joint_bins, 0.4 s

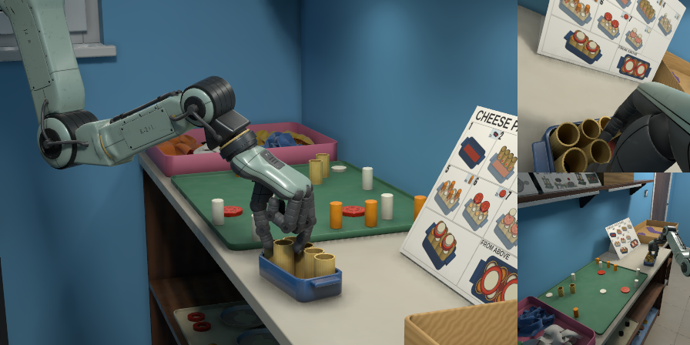R joints 78 9 103 10 -78 -14, 240 -516 75, 0 3 -100, 46 -89 -2, 18, tips 19 30 149, 20 81 150, 8 54 76, -13 51 67. Torso joints 755. Base. Camera -686 -1455 501, 66 71 -23, 73 -68 -2

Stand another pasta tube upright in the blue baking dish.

128 128 128 128 128 128 49 128 125 128 127 131 128 128 128 128 128 128 128 128 128 128 128
